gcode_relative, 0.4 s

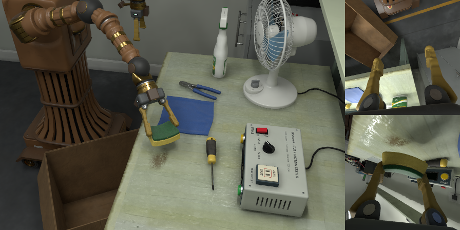R 650 -602 846, 48 -63 -61, 80 60 0, 78. L 431 -7 843, 0 0 -100, 0 100 0, 100. Camera 835 -1443 1655, -13 74 -66, 98 17 0

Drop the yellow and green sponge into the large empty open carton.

T1 G91 G1 X-5.1 Y2.3 Z4.6 A0.0 B-0.1 C0.1 S77.0
